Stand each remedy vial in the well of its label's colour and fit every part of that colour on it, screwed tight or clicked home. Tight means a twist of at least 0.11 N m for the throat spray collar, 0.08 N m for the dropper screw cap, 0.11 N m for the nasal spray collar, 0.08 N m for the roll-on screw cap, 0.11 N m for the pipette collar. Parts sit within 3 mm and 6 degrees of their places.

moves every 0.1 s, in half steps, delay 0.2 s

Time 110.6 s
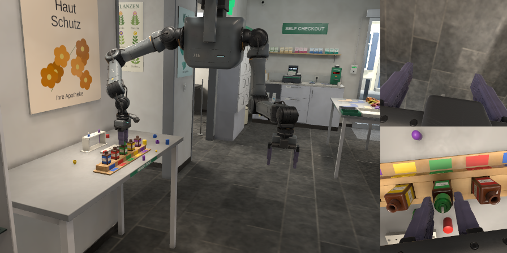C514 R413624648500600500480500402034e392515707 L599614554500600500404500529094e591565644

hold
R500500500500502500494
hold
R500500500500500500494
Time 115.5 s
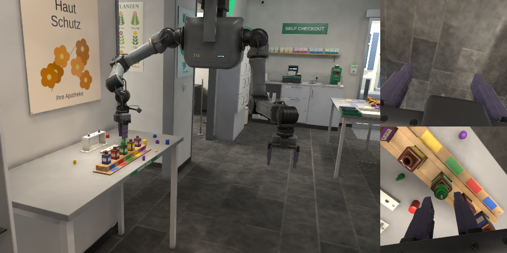C514 R413613647499600499564500423030e396524715 L599614554500600500404500529094e591565644

R485514537501414498500
R481530544501408498500
R481536543500404500500
R482540541498402499500
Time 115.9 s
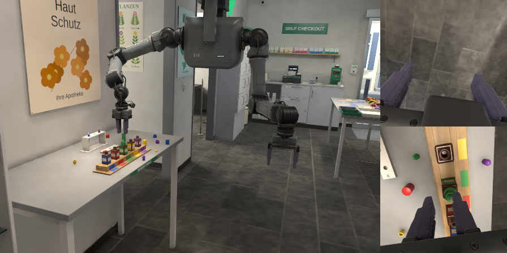C514 R411612654500600500597500477030e392513717 L599615554500600500404500529094e591565644

R481540543500400500500
R480540542500400500500
R483540539498402499500
R484544541498410499500
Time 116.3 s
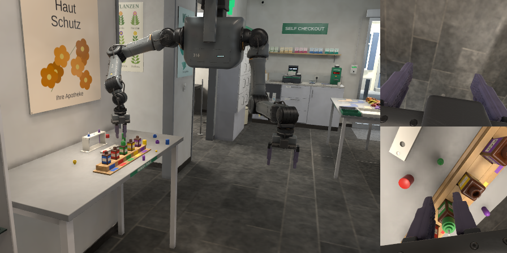C514 R406622664501600500582499558030e391508722 L599614554500600500404500529094e591565644

R482546541499422502500
R488540528499450502500
R496528515500478500500
R498514506500492500500
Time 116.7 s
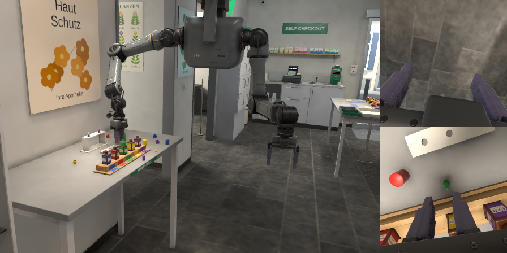C514 R403631672500600500541500591030e391508723 L599614554500600500404500529094e591565644

hold
hold
hold
R500508500
R500518500
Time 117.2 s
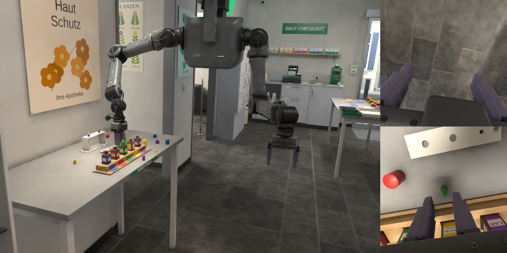C514 R403634673500600500535500594030e392509723 L599614554500600500404500529094e591565644

R499534502
R501546502
R502546501
R500538500
